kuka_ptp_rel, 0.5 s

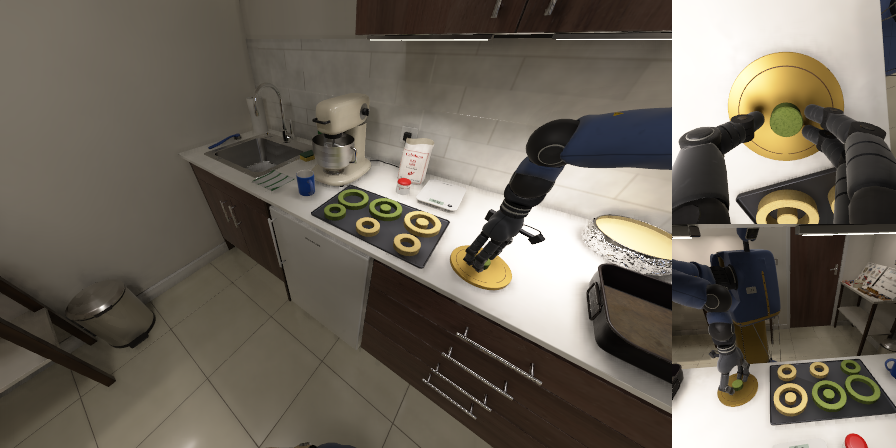R joints 128 54 -134 120 -70 13 25, 647 -382 37, 0 -1 -100, -57 82 -1, 52, tips 0 -38 177, 15 36 178, -15 36 178. Torso joints 630. Camera 140 4 555, 76 10 -64, 13 -99 -1

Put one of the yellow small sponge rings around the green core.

PTP_REL {A1 1.37, A2 -3.24, A3 1.97, A4 -0.56, A5 -0.43, A6 3.36, A7 5.18}
GRIP(92.6)
SET_thumb({thumb_x 0.0, thumb_y -22.1, thumb_z 0.1})
SET_index({index_x 0.0, index_y 21.8, index_z 0.1})
SET_middle({middle_x 0.0, middle_y 22.2, middle_z 0.1})
